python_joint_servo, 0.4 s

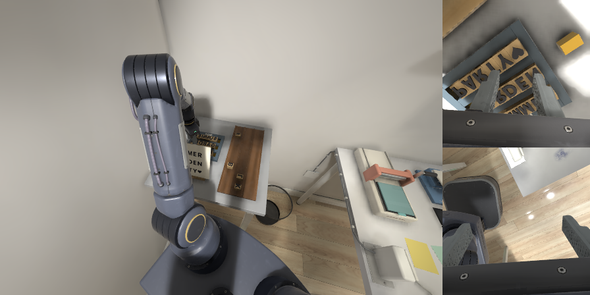R joints 33 -6 16 69 -19 110 -25, 297 -419 1235, 0 0 -100, 0 -100 0, 110. L joints 7 23 -38 101 -1 47 121, 370 469 877, 0 0 -100, 32 95 0, 40. Torso joints 476. Base. Head 36 52. Camera 33 45 1483, 50 36 -79, 59 -81 0
right.servo_j([0.575, -0.108, 0.279, 1.196, -0.325, 1.928, -0.430])
right.gripper.move(0.110)
left.servo_j([0.114, 0.408, -0.667, 1.760, -0.014, 0.822, 2.113])
left.gripper.move(0.040)
torso.move(0.476)
base.move(0.000, 0.000, 0.000)
head.move(0.630, 0.907)

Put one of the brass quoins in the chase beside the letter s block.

left.servo_j([0.164, 0.454, -0.726, 1.684, 0.078, 0.854, 2.275])
left.gripper.move(0.037)
head.move(0.628, 0.907)
